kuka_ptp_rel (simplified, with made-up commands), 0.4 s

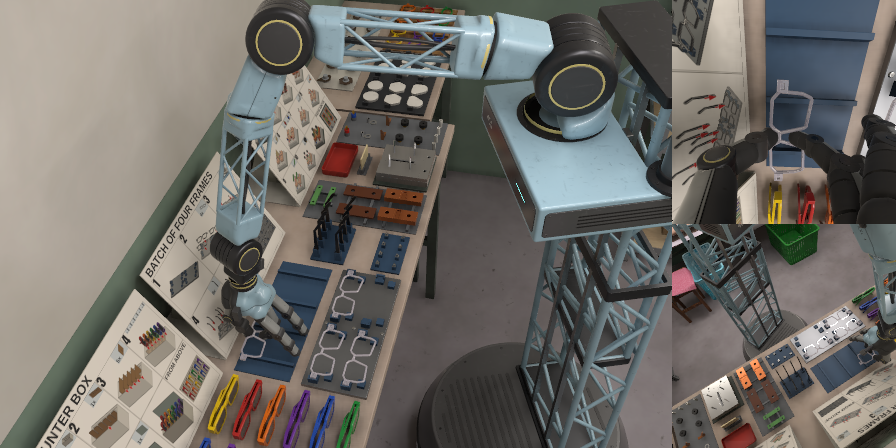R joints 11 77 14 92 -50 18 -117, 700 0 48, 0 0 -100, -92 39 0, 13, tips 0 -20 175, 30 107 171, 0 16 177, -30 107 171. Torso joints 860. Camera 532 1026 1390, -3 -71 -71, -99 11 -7

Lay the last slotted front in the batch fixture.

PTP_REL {A1 -2.79, A2 -4.12, A3 -6.39, A4 10.00, A5 -2.01, A6 -8.76, A7 4.84}
GRIP(0.0)
SET_index({index_x 0.0, index_y -4.8, index_z 3.1})
SET_ring({ring_x 0.0, ring_y -4.8, ring_z 3.1})
